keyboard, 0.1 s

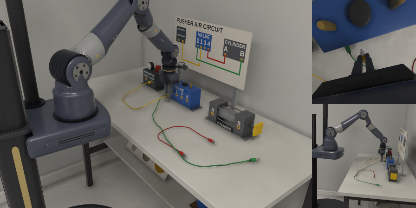R 68 616 1378, -1 100 -1, 59 0 -81, 11. Base. Camera 1460, 1 44 90, 100 -1 0

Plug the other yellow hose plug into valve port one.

> d2 f2 w1 x11
